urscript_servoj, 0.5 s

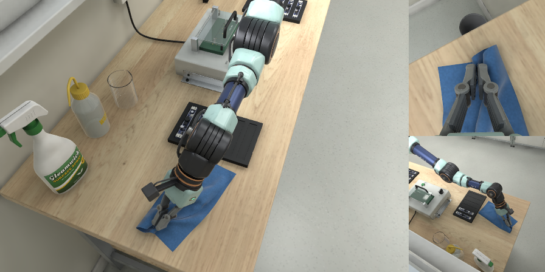R joints 28 51 42 -19 -60 31, 616 -395 30, 34 -50 -80, -81 -59 2, 3. Torso joints 288. Base. Camera 875 -313 703, -59 4 -81, 9 100 -1
servoj([0.4801, 0.8933, 0.7295, -0.3311, -1.0553, 0.5335])
rq_move(248)
set_torso([0.288])
set_base([0.000, 0.000, 0.0000])

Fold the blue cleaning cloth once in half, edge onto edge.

servoj([0.4816, 0.9074, 0.6779, -0.3244, -1.0205, 0.5354])
rq_move(229)
set_base([0.000, 0.000, -0.0004])
